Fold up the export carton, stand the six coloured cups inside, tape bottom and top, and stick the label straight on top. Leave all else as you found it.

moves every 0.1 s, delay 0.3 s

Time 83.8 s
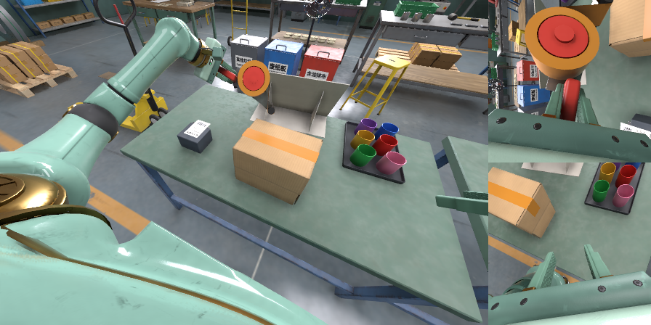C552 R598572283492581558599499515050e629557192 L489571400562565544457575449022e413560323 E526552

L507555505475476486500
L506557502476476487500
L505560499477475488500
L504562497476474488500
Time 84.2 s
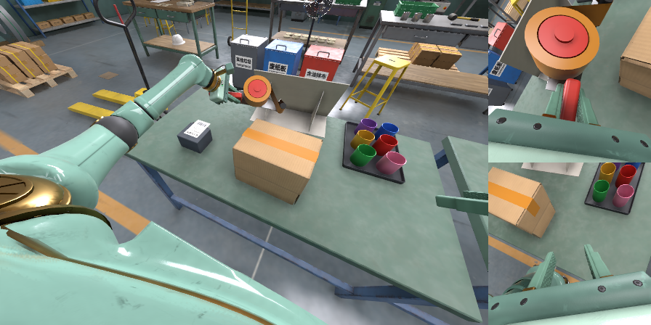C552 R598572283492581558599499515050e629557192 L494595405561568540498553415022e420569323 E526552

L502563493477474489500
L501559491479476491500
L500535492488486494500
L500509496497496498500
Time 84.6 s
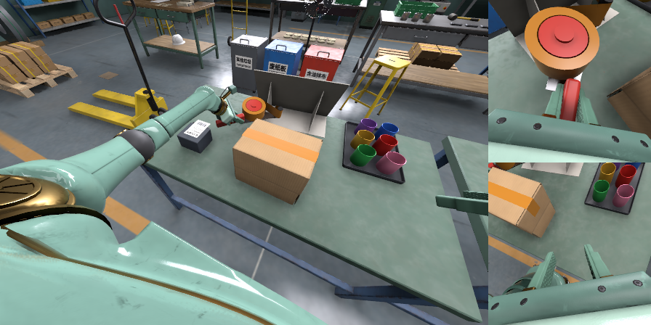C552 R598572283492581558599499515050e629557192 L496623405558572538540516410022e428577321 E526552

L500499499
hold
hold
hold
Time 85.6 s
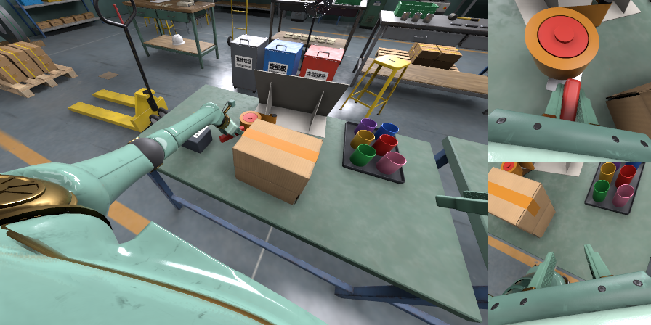C552 R598572283492581558599499515050e629557192 L496636403555574537556500417022e433582319 E526552

hold
L500514499
L500528498
L499526498
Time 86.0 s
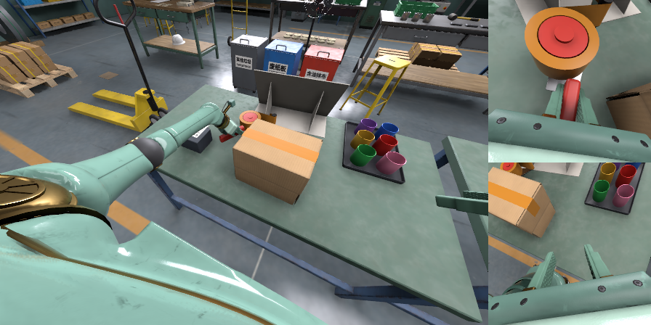C552 R598572283492581558599499515050e629557192 L496636403555574537556500417022e433582319 E526552

L499515499
L500506499
L500501500500499500528
hold
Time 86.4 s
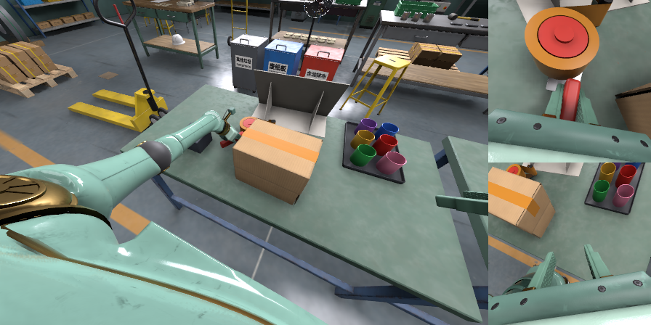C552 R598572283492581558599499515050e629557192 L496646403556574537556500417022e439585318 E526552

hold
hold
L499496499
L494477496
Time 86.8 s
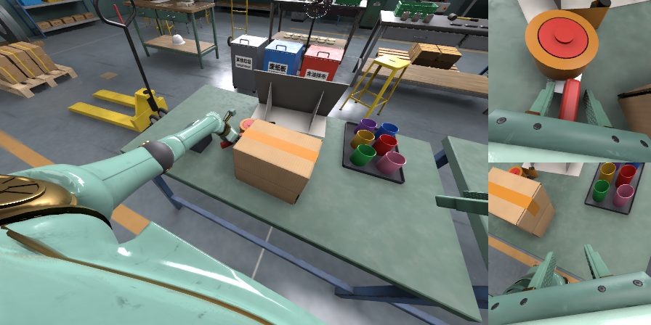C552 R598572283492581558599499515050e629557192 L496647403555575538556500417050e440585318 E526552

L490458493
L490449492
L493446493500501500500
L497447493
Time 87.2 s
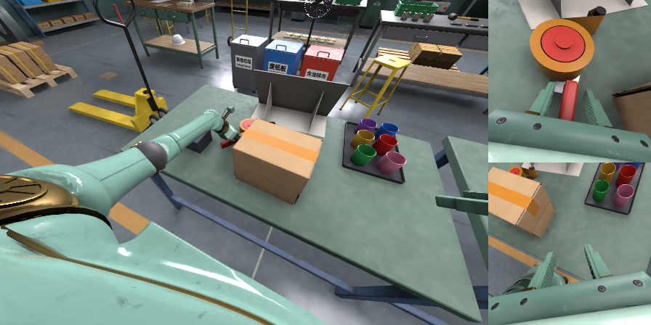C552 R598572283492581558599499515050e629557192 L494637401555574538557500418050e431584317 E526552

L498449491499501500520
L496453480499501501500
L494458468499502502500
L494465460498502502500
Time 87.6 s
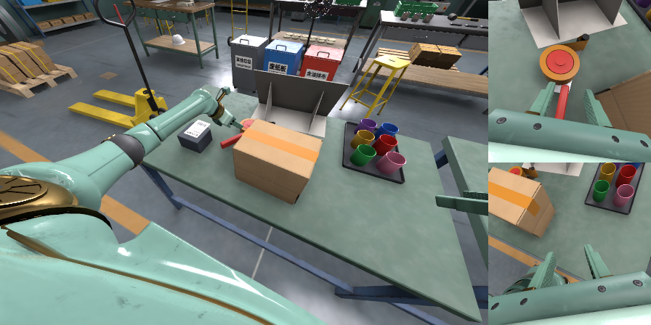C552 R598572283492581558599499515050e629557192 L492617399555574538556500417050e421579318 E526552

L494469457498502502500
L493471455498503502500
L491471454498503502500
L490471454498502502500
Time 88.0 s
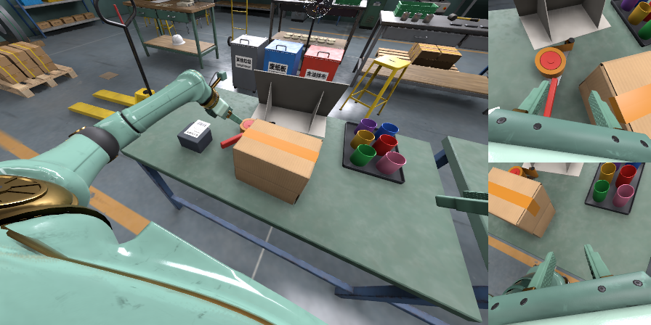C552 R598572283492581558599499515050e629557192 L490600384554576536555501416070e410571317 E526552

L491470455497502502500
L491469456497503503500
L490469456498503503500
L491470456498502502500
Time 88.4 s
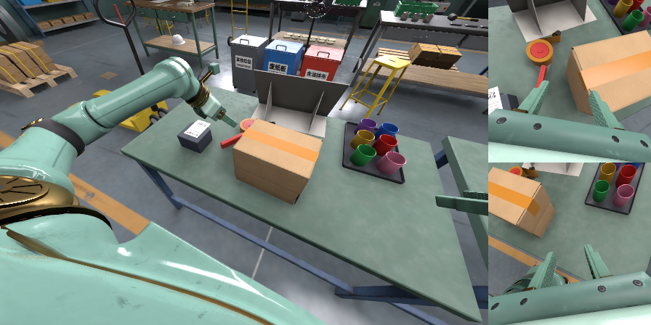C552 R598572283492581558599499515050e629557192 L486587365552579533552501415070e397562313 E526552

L492472458498502502500
L495483474
L499495491499501501500
hold
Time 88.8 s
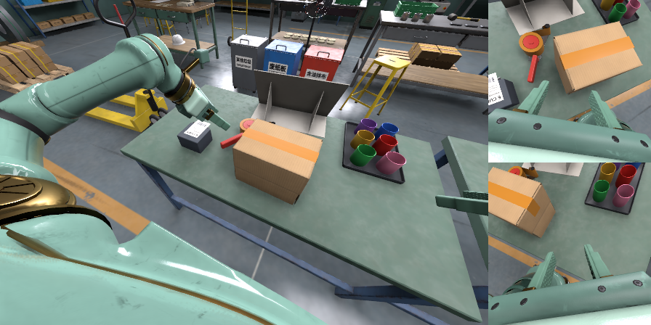C552 R598572283492581558599499515050e629557192 L482572343550581529549501413070e388549308 E526552

hold
hold
hold
B501504499
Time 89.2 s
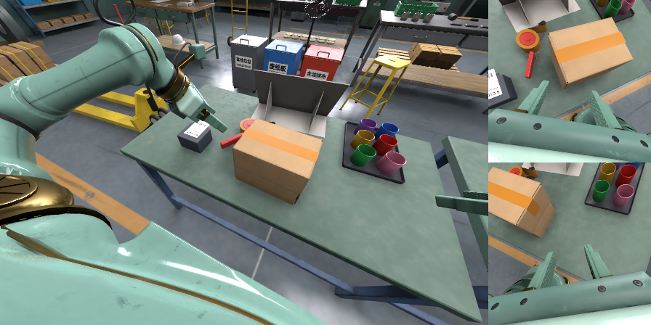C552 R598572283492581558599499515050e629557192 L482571341550582528549501413070e388548308 E526552

B504516497
L498500501 B508530495
B511541492
B513547491
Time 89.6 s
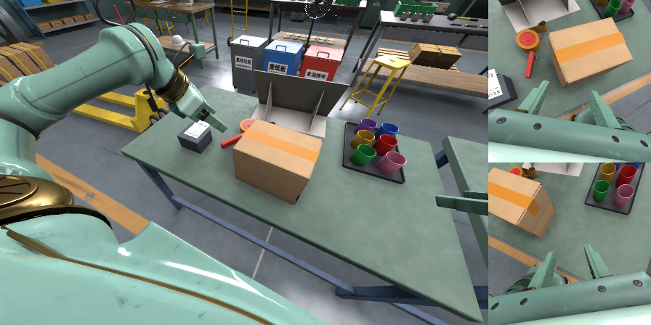C552 R598572284491581558599500515050e628557193 L481571341549582528549501413070e387548309 E526552

B513547491
B512542491
B508530494
B504515498
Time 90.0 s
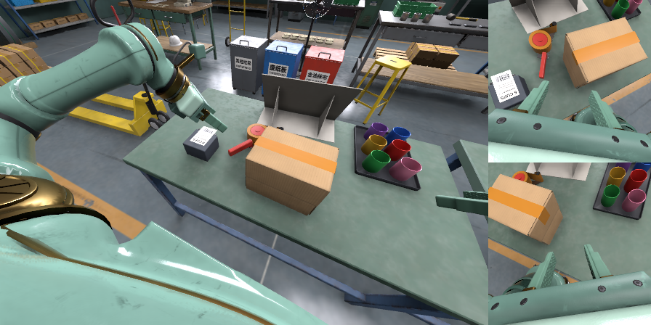C552 R598572283492581558599499515050e629557192 L482571341550582528549500413070e388548308 E526552

hold
hold
hold
hold
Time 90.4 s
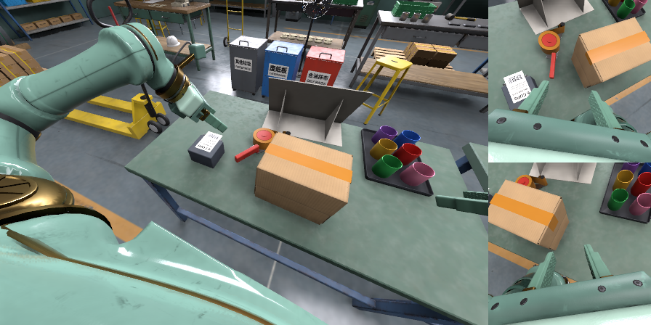C552 R598572283492581558599499515050e629557192 L482571341550582528549500413070e388548308 E526552

hold
hold
R508508520503486501520 L512475505498513499500
R513518541506471501500 L523453511495527497500
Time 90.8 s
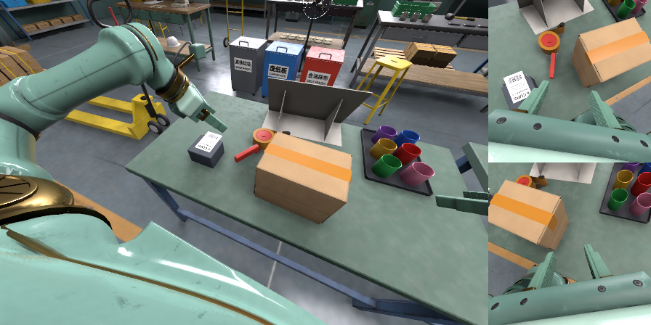C552 R598572283492581558599499515050e630557192 L482571341550582528549500413070e388548308 E526552

R512531546509467502500e484547535 L531457514495534493500
R506539539511469504500e478547533 L532474512497534489500
R496545531513471506500e474545529 L529502508500532485500
R487549525514474507500e471541525 L527530507502528482500
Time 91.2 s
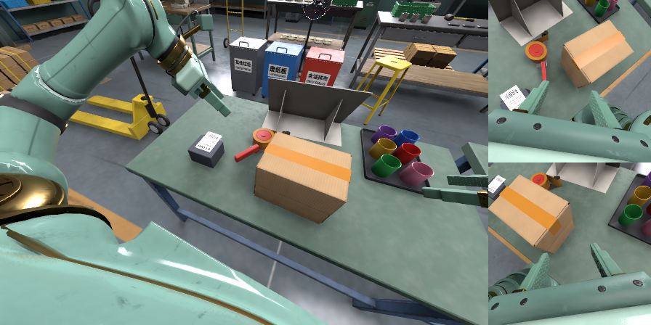C552 R602579297470576557588499548070e625570202 L490557345560580505517494402070e399550318 E526552

R479551520515477507500e468539522 L525549506502521483500
R472549516516479508500 L521557505503514485500
R465547512517481509500 L517562501503510486500e517551481
R463540509516485509500 L514563499504508488500e517547477
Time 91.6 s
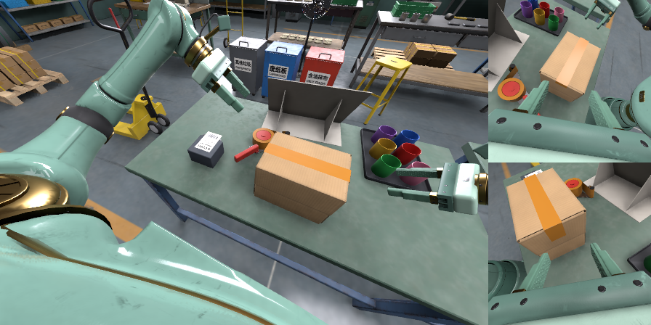C552 R599598308442562553565495576070e616584212 L501563348572566479476495403070e410561322 E526552

R476524505509492505500 L512563499504506489500e517541476
R492507501503498501500 L511561498504505490500e517536477
R500500499 L510559498504504491500e519531478
L509556498504503491500
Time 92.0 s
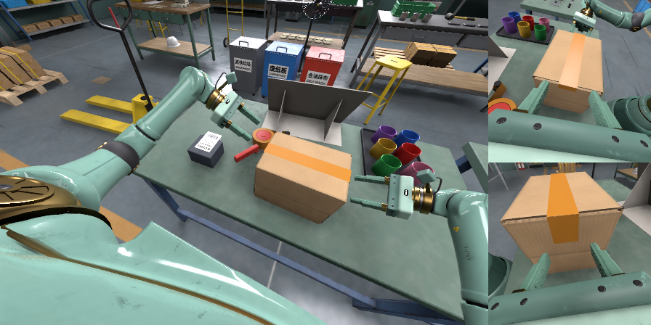C552 R584617313422541547544483588070e600598222 L509594349581550469460508409070e420586312 E526552

L506535498
L502512499
hold
hold
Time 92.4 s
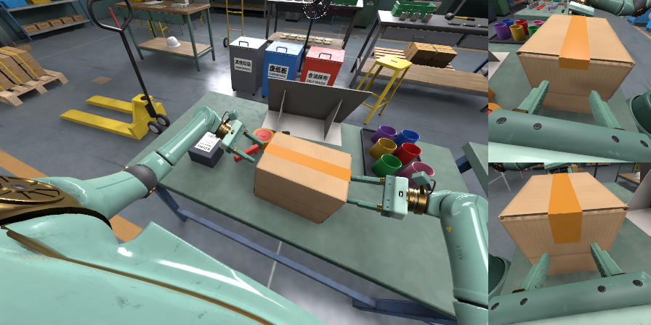C552 R584617313422541547544482588070e600598221 L513615348585541467457517411070e428596305 E526552

hold
hold
L499500500
hold
hold
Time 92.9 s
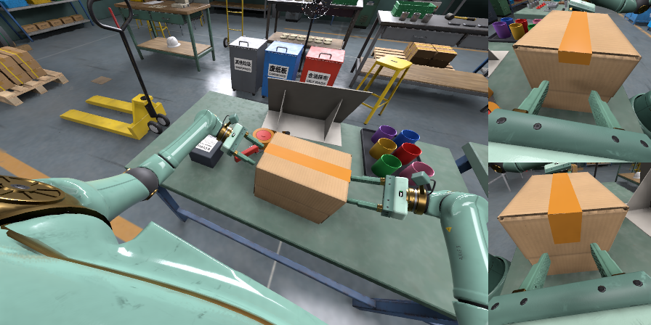C552 R584617313422541547544482588070e600598222 L513616349585542468457517411070e428596305 E526552

hold
R509479491491505498500 L500501508496491510486
R518459482481510495500 L499504516492481519500
R520451476478515493500 L498503518492477521500
R518452474479519492500 L497505520494475520500
R516454472480523492500e534460473 L496507525496472517500
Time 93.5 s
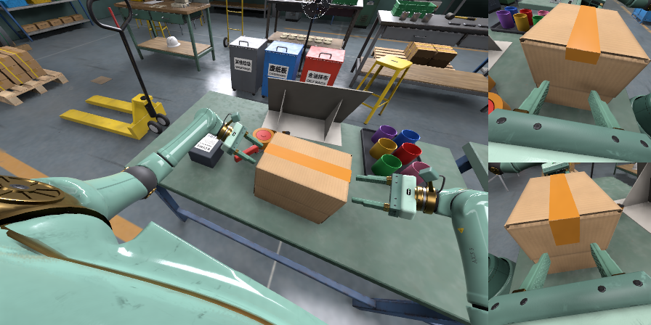C552 R588608310427550547550493586070e607593217 L513617352582552476469506405056e426594306 E526552

R514457471483526492500e529458473 L495511528497470514500
R512459470487529491500e524456471 L494515530499469510500
R509462470490531491500e520456471 L493518531501468507500
R506465471495531492500e515457473 L493519530503468504500
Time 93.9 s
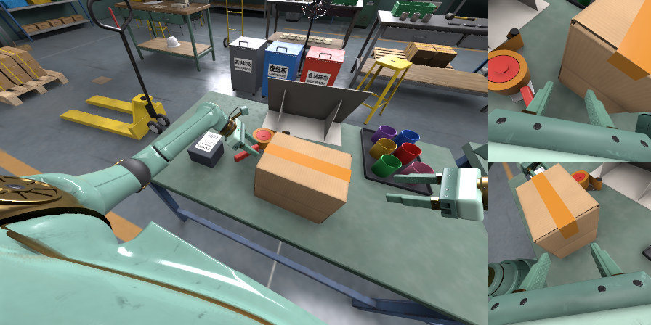C552 R595591299448570549573507568070e619581208 L511620361571570499504495400056e424592308 E526552

R504468473498529493500e510463477 L493518528505470501500
R502480483500518496500e505476486 L495511517504481499500
R501493494500506499500e502492494 L498504505
R500499499
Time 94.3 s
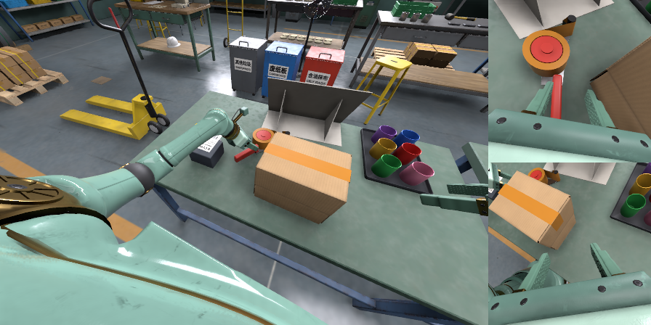C552 R598574287484581556597501526070e628562196 L508628375557576532550499414056e426594307 E526552

hold
hold
hold
L500500499
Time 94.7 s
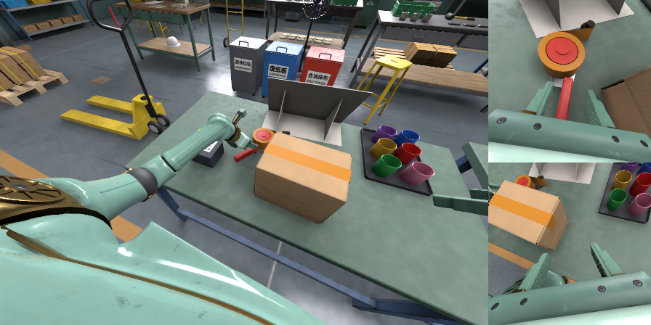C552 R599571284492581557599499515070e629556192 L508630378554574540559500419056e428596304 E526552

hold
L500500499500499500500
hold
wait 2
L502511502
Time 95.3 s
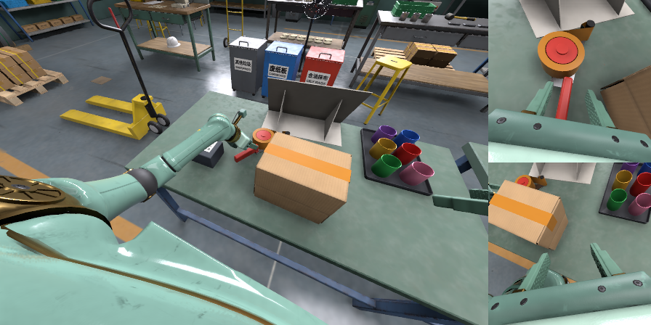C552 R599571284492581557599499515070e630556192 L508630378554574540560500420056e428597304 E526552

L505522505
L507525507
L507525507
L507525507
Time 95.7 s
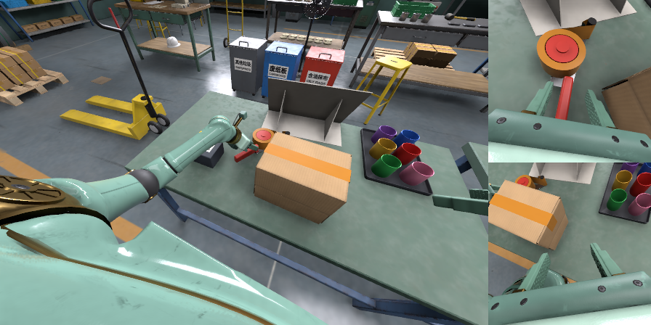C552 R599571284492581557599499515070e630556193 L509635379553574540560500420056e430598304 E526552

L507523505
L504514503
L501504501501500501500
hold
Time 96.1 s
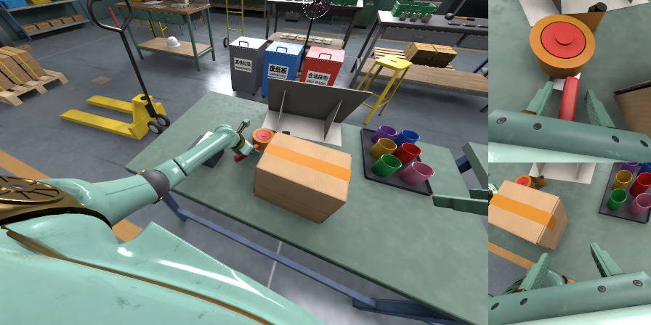C552 R599571284492581557599499515070e630556192 L512645382554574540560500420056e435598304 E526552

L500499499500500500500
hold
L500500500500500500460
L500500500500500500460
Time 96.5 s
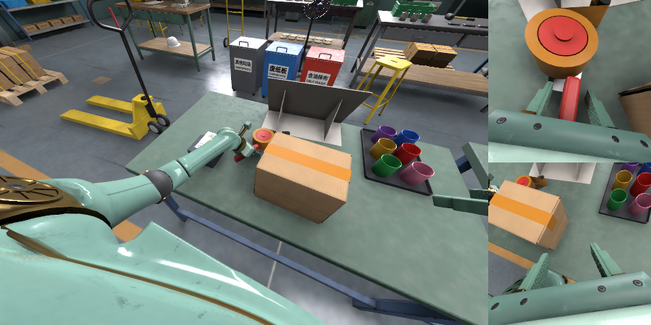C552 R599571284492581557599499515070e630556193 L512647382553575540560501420056e438599304 E526552

L500499500500500500464
hold
L500491500
L499477500
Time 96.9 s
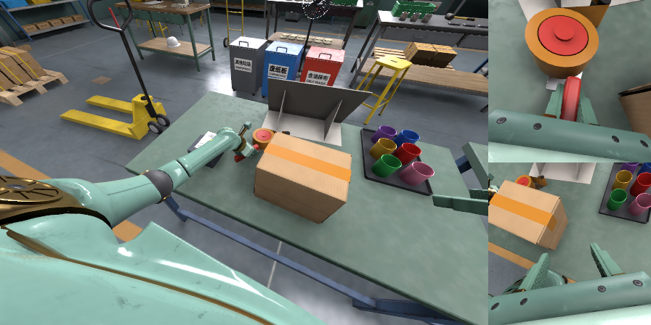C552 R599571284492581557599499515070e630556192 L512647382553575540560501420022e438599304 E526552

L499465501
L500462500
L501470500
L500484501
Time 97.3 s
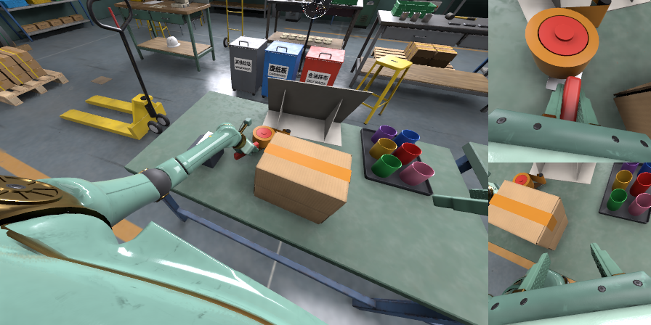C552 R599571284492581557599499515070e630556192 L512641382552576540560501420022e437598305 E526552

hold
hold
hold
hold
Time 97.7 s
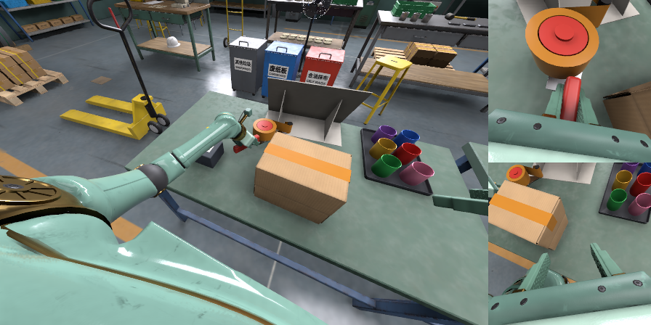C552 R599571284492581557599499515070e630556192 L512632382553575539560501420022e435596307 E526552

L501471504507508503500e498493507
L502444507512516506500e496483517
R500499499 L501433507514518508500
L500435506515518509500
L499433505516520509500
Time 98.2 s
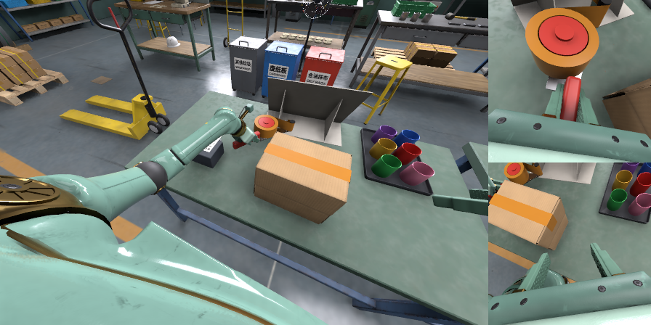C552 R599571284492581557599499515070e630556192 L513620384554575539549510413022e434592311 E526552

L498435503516520509500
L496435501516520510500
L494432500518522511500
L493434500519523512500
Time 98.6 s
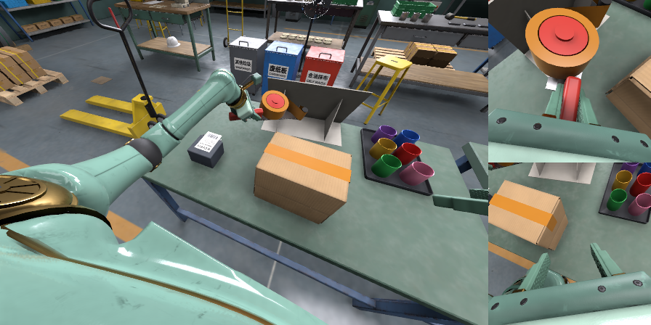C552 R599571284492581557599499515070e630556192 L512596386553575539522533408022e432582319 E526552

L491435499520524513500e501469513
L490439496521524514500
L489443493522524514500
L486451492521523515500
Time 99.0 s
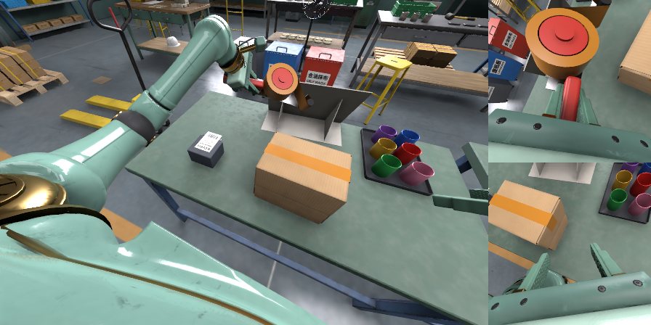C552 R599571284492581557599499515070e630556192 L510568386552575540482556419022e431567327 E526552

L483459492521522516500
L483464491521522516500
L482468490521522517500
L482473489521522518500
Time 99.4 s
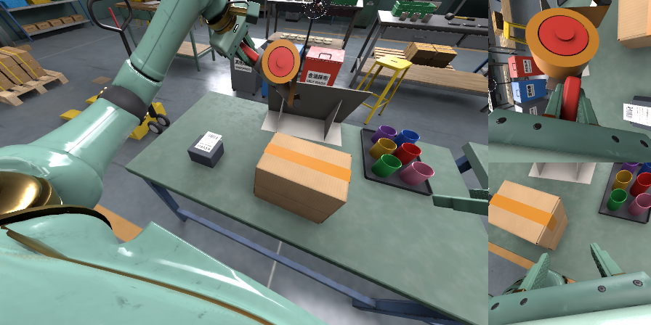C552 R599571284492581557599499515070e630556192 L503544383549574546437566459022e430552331 E526552

L481477488521521518500
L480481487521520519500
L480484486521520520500e488499497
L479487486520519521500
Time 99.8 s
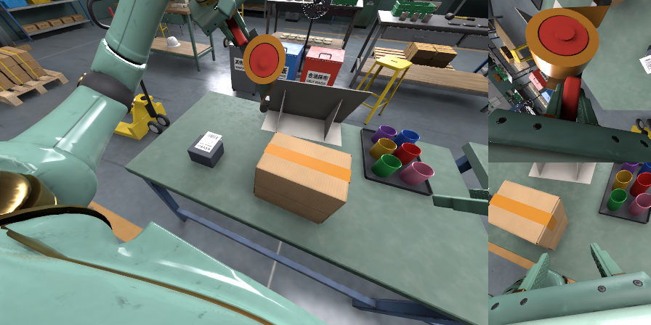C552 R599571284492581557599499515070e630556192 L495533378544572554413550504022e425546331 E526552

L481490487518517520500
L488493492512510512500
L496497497504503503500
hold
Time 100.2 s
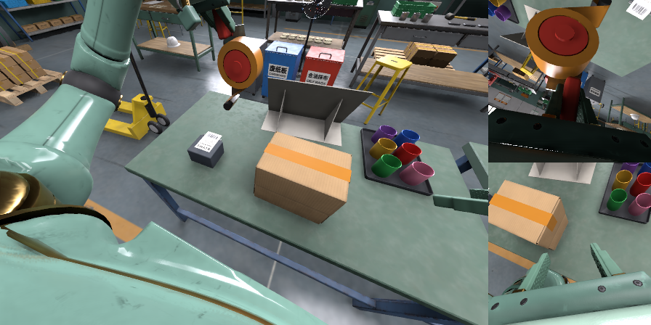C552 R599571284492581557599499515070e630556192 L488528373538568562409517537022e421545330 E526552

L500499499
hold
B499494500
B496484500
